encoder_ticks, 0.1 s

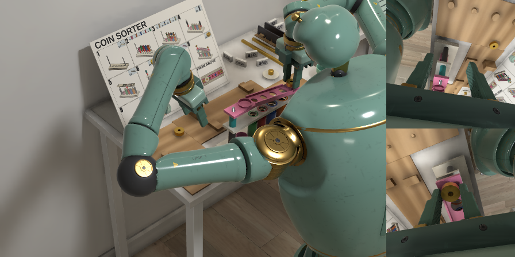R joints 116 35 -77 131 -113 122 153, 372 -111 152, -1 0 -100, -99 11 1, 29. L joints 128 76 -80 130 162 -113 9, 373 250 210, 0 -34 -94, 100 0 0, 55. Torso joints 184. Base. Camera -605 1068 1241, 59 -49 -64, -64 -77 0
3369,2443,1170,3534,764,3433,3784,29,3506,2910,1136,3533,3890,767,2145,55,184,0,0,2048

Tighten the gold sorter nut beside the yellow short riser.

3369,2444,1170,3534,764,3433,3784,45,3506,2910,1136,3532,3890,767,2145,55,184,0,0,2048
